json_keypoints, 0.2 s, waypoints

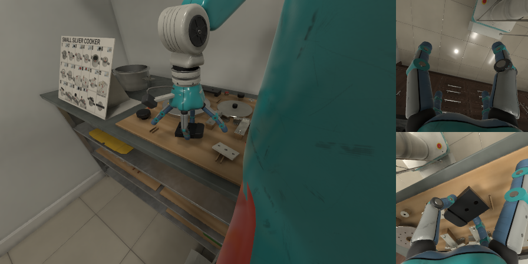R 285 -313 75, 0 0 -100, 36 -93 0, 49, tips 0 -22 127, 98 0 106, 0 39 125, -95 0 109. L 299 298 170, 0 0 -100, -50 -87 0, 126, tips 0 73 123, 73 0 123, 0 -73 123, -73 0 123. Base. Head -60 38. Camera 119 -75 292, 39 -68 -62, -87 -50 0
{"right": {"points": [285.4, -313.3, 194.8, 272.8, -281.0, 74.9, 297.4, -345.0, 74.7], "thumb": [0.0, -22.4, 126.6], "index": [98.3, 0.0, 106.4], "middle": [0.0, 39.5, 124.5], "ring": [-94.6, 0.0, 108.9]}, "left": {"points": [299.3, 297.4, 290.5, 262.8, 234.4, 170.3, 335.8, 360.9, 170.6], "thumb": [0.0, 72.7, 123.1], "index": [72.8, 0.0, 123.1], "middle": [0.0, -72.8, 123.1], "ring": [-72.8, 0.0, 123.1]}, "base": [0.0, 0.0, 0.000], "head": [-1.046, 0.662]}

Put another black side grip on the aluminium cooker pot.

{"right": {"points": [286.8, -324.4, 212.1, 277.0, -299.1, 92.2, 295.8, -349.2, 92.1], "thumb": [0.0, -8.1, 121.3], "index": [98.2, 0.0, 106.5], "middle": [0.0, 20.1, 120.3], "ring": [-97.8, 0.0, 105.9]}, "left": {"points": [299.4, 297.4, 290.4, 262.9, 234.4, 170.3, 335.9, 360.9, 170.6]}, "base": [-0.2, 0.0, 0.000], "head": [-1.044, 0.663]}
